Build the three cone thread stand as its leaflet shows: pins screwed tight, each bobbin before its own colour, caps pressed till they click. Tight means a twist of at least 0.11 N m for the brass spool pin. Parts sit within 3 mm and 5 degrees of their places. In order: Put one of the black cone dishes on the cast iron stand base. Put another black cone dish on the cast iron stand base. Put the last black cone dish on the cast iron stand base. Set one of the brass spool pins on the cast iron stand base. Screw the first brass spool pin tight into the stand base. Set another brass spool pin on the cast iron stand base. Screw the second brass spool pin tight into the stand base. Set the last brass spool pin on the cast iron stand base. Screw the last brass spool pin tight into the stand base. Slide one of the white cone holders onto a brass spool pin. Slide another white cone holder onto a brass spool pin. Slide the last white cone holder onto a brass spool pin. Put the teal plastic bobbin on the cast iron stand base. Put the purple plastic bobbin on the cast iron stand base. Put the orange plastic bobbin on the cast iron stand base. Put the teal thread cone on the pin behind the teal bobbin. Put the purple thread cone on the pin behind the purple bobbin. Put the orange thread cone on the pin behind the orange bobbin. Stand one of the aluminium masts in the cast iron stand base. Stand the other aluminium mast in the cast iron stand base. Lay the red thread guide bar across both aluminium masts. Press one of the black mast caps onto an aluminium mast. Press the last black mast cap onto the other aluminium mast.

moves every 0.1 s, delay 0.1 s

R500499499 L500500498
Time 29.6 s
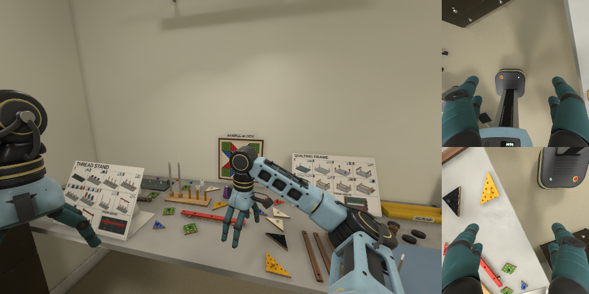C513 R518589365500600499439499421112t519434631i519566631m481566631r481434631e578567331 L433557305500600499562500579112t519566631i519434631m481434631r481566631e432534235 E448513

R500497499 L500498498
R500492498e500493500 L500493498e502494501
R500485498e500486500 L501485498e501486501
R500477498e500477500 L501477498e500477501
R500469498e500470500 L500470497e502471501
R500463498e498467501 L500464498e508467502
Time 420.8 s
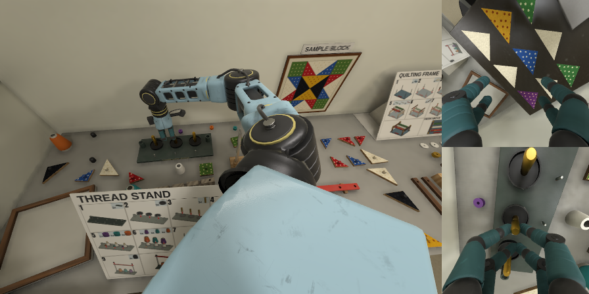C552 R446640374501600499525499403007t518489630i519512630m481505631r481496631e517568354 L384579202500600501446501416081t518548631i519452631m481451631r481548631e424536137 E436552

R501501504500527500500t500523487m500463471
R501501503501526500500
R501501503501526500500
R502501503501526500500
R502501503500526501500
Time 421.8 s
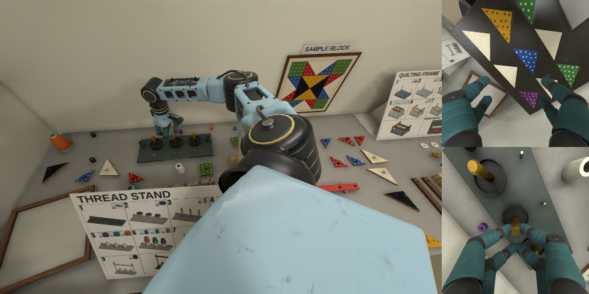C552 R445640377500600499456499410006t518489629i519512630m481505631r481496631e517568354 L384579202500600501446501416081t518548631i519452631m481451631r481548631e424536137 E436552

R504500501500526500500
R504500501500526500500
R504500501500527500500
R504500501500527500500
R505500501500526500500
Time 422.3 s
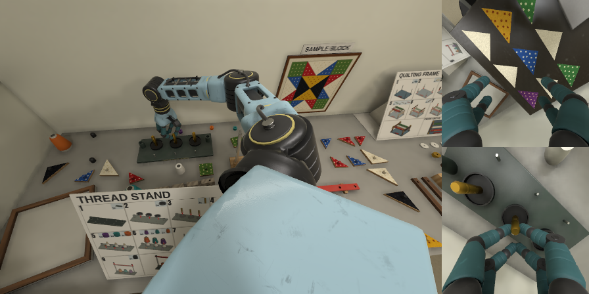C552 R446640379500600499428499431006t518489629i519512630m481505631r481496631e517568353 L384579202500600501446500416081t518548631i519452631m481451631r481548631e424536137 E436552

R505500500500526500500
R505500500500526500500
R505500500500526500500
R505500500500526500500
R505500499500527500500
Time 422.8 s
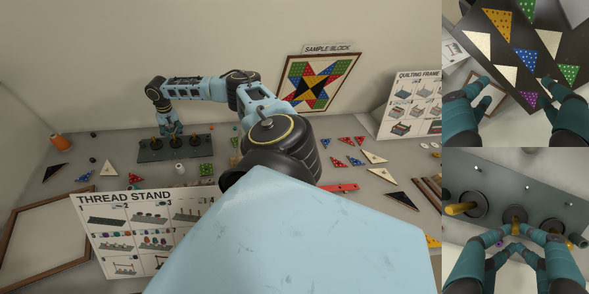C552 R447640380499600499408499460006t518489629i519512630m481505631r481496631e518568354 L384579202500600501446500416081t518548631i519452631m481451631r481548631e424536137 E436552

R505500499500527500500
R505500498500527500500
R505500498500526500500
R505500498500526500500
R504500497500526500500
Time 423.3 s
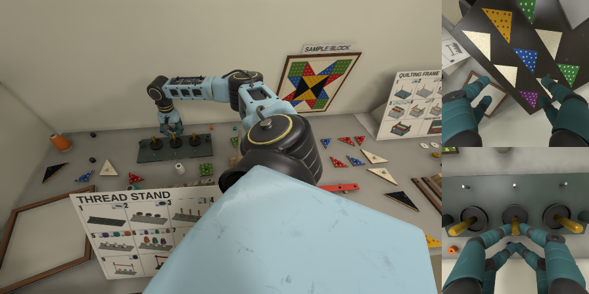C552 R449640380499600499400499495006t518489629i519512630m481505631r481496631e520569354 L384579202500600501446500416081t518548631i519452631m481451631r481548631e424536137 E436552

R504500497500526500500e502497501
R504500497500522500500
R502500497500515500500
R501500497
hold
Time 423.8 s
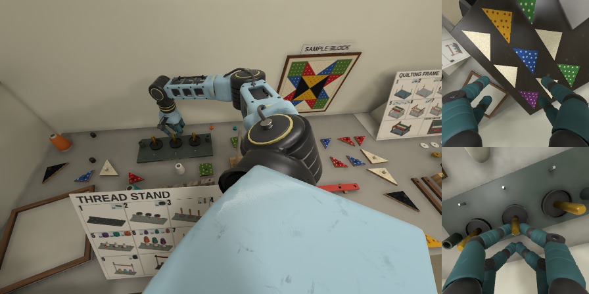C552 R450640380499600500402499521006t518489629i519512630m481505631r481496631e521568354 L384579202500600501446500416081t518548631i519452631m481451631r481548631e424536137 E436552

hold
hold
R501500497500507500500
R502500497500515500500
R503500496500522500500
R503500496500525500500
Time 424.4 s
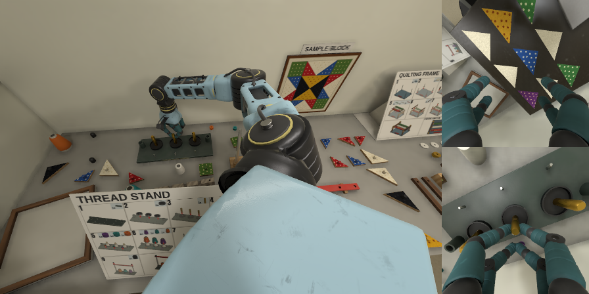C552 R451640380499600500405499530006t518489629i519512630m481505631r481496631e522568354 L384579202500600501446500416081t518548631i519452631m481451631r481548631e424536137 E436552

R503500496500526500500
R503500496500526500500
R503500496500526500500
R503501495500526500500
R502501495500526500500
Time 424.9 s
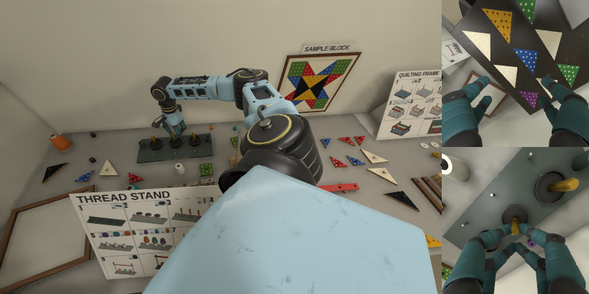C552 R452640380499600500421499561006t518489629i519512630m481505631r481496631e523568354 L384579202500600501446500416081t518548631i519452631m481451631r481548631e424536137 E436552

R502501495500526500500
R502501495500526500500
R501501495500527500500
R501500495500527500500
R501500495500527500500
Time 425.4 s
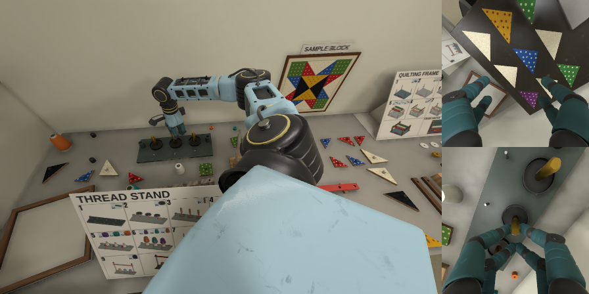C552 R453640379499600500447499585006t518489629i519511630m481505631r481496631e525568355 L384579202500600501446501416081t518548631i519452631m481451631r481548631e424536138 E436552

R500500495500526500500
R500501494500526500500
R500501494500526500500
R500501494500526500500
R499500495500527500500
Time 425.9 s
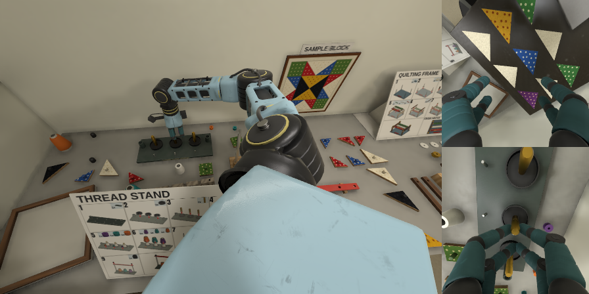C552 R454640378499600501479499598006t518489629i519511630m481505631r481496631e526568355 L384579202500600501446501416081t518548631i519452631m481451631r481548631e424536138 E436552

R499500495500527500500
R498500495500527500500e499498501
R498500495500526500500
R498500495500526500500
R497500495500526501500
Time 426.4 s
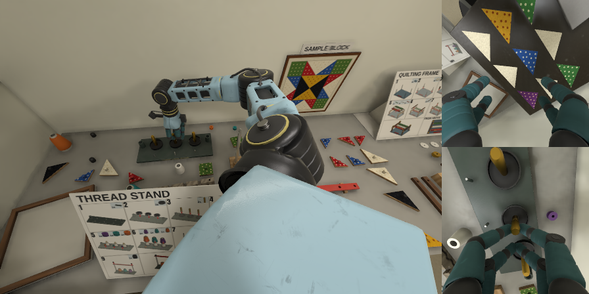C552 R454640376500600501515499599006t518489629i519512630m481505631r481496631e526567355 L384579202500600501446501416081t518548631i519452631m481451631r481548631e423536138 E436552

R497500495500526501500
R497500495500526501500
R497500496500526500500
R496500496500527500500
R496500497500527500500
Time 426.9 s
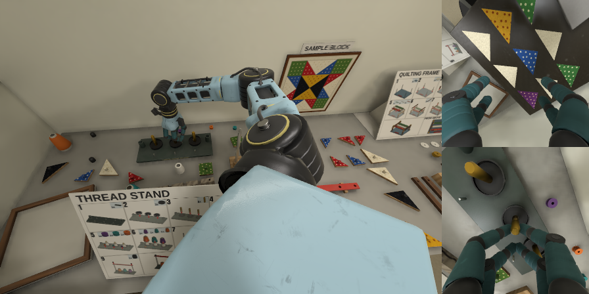C552 R454640374500600501548499588006t518489629i519512630m481505631r481496631e526567355 L384579202500600501446501416081t518548631i519452631m481451631r481548631e424536138 E436552

R496500497500527500500
R496500497500526500500t501522488i499464475
R496500498500526500500i499464475
R496500498500526501500i499464475
R496500498500526501500i499464475
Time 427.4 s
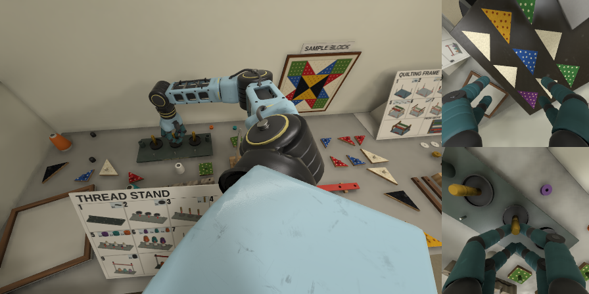C552 R453640373501600501575499566006t518489629i519512630m481505631r481496631e525568355 L384579202500600501446501416081t518548631i519452631m481451631r481548631e424536138 E436552

R496500498500526501500i499464475
R496500499500526500500i499464475
R496500500500526500500i499464475
R496500500500526500500i499464475
R496500501500525500500i499464475
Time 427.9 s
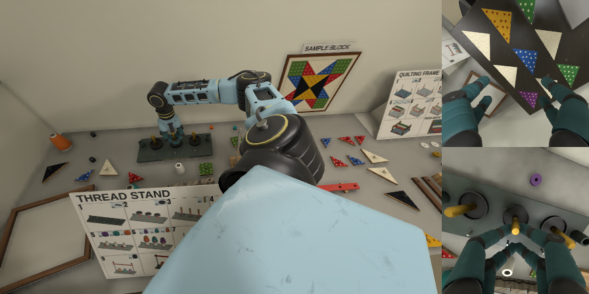C552 R452640372501600501593499536006t518489629i519511630m481505631r481496631e524569354 L384579202500600501446501416081t518548631i519452631m481451631r481548631e424536138 E436552

R496501501500523500500i499464475
R497501502500519500500i499464475
R497500502501515500500i499464475
Ri499464475
Ri499464475
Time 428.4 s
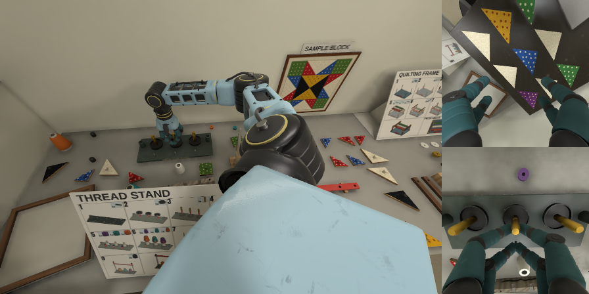C552 R451640372501600500600499509006t518489629i519512630m481505631r481496631e523570354 L384579202500600501446501416081t518548631i519452631m481451631r481548631e424536138 E436552

R500500502500502501500i499464475
Ri499464475
Ri499464475
Ri499464475
Rt501517492i499471483m500470480r500529480
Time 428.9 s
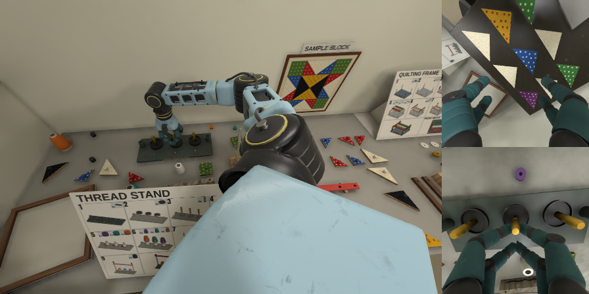C552 R451640371501600500600499506006t518489629i519512630m481505631r481496631e523570354 L384579202500600501446501416081t518548631i519452631m481451631r481548631e424536138 E436552

Rt500506498i500489496m500489495r500511495
Rt500499500i500501500m500501500r500499500
Rt500497500i500503500m500503500r500497500
R501501502t500495500i500504500m500505500r500495500
Rt500490500i500508499m500512499r500487499
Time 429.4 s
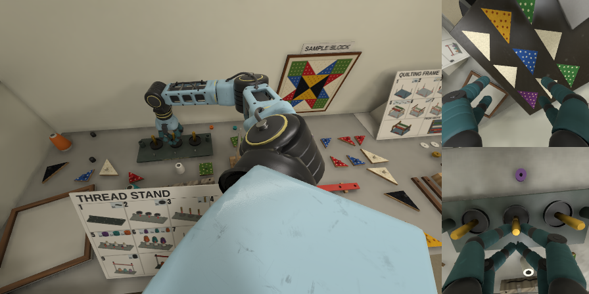C552 R451640372501600501600499506014t518486630i519516631m481509632r481493631e523570354 L384579202500600501446501416081t518548631i519452631m481451631r481548631e424536138 E436552

Rt500492501i500508500
Rt500498501i500503500
Rt500499501i500501501m500506500r500493500
hold
hold
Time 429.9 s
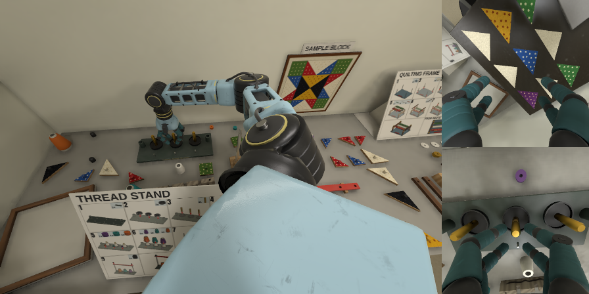C552 R451640372501600501600499506026t518479631i519522631m481521631r481479631e524570354 L384579202500600501446501416081t518548631i519452631m481451631r481548631e424536137 E436552

Rm500501500
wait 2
R502499499500492500500e499496501
R504499499500483500500
R506499500500469500500
R507499502500459500500
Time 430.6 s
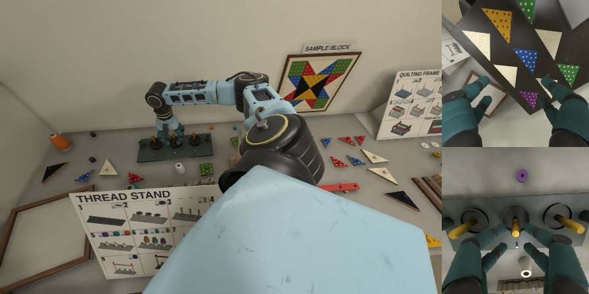C552 R451640372501600501599499516027t518479631i519522631m481522631r481478631e524569354 L384579202500600501446501416081t518548631i519452631m481451631r481548631e424536137 E436552

R507499503500451500500
R508499504500448500500
R508499505500447500500
R508499506500447500500
R506500506500447500500
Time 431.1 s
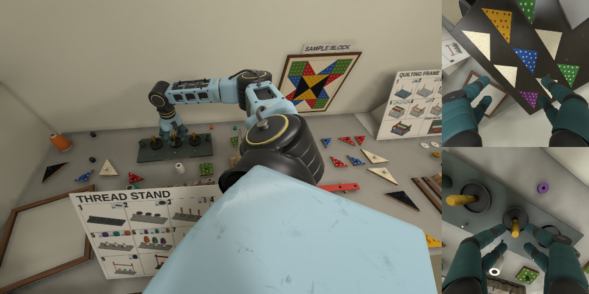C552 R454640374500600501569499572027t518479631i519522631m481522631r481478631e526568354 L384579202500600501446501416081t518548631i519452631m481451631r481548631e424536137 E436552

R505500506500447500500
R504500506500447500500
R503499507500447500500e498496501
R501499508500447500500
R500499508500447500500
